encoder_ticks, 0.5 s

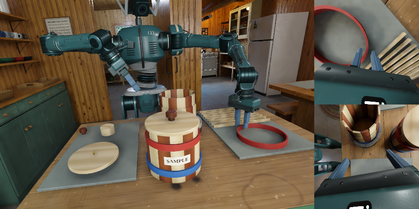R joints 93 37 -92 95 -67 67 136, 468 -50 235, -7 49 -87, 99 14 0, 110. L joints 82 48 -108 65 95 -66 -48, 537 383 36, 0 0 -100, -91 -42 0, 26. Torso joints 490. Base. Camera 1155 -17 372, -95 7 -32, 10 99 -8
3106,2466,998,3134,1282,2807,3596,110,2978,2589,815,2788,3134,1302,1505,26,490,0,0,2048

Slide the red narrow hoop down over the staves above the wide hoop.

3106,2466,998,3134,1282,2807,3596,110,2971,2586,816,2785,3130,1310,1506,26,490,0,0,2048
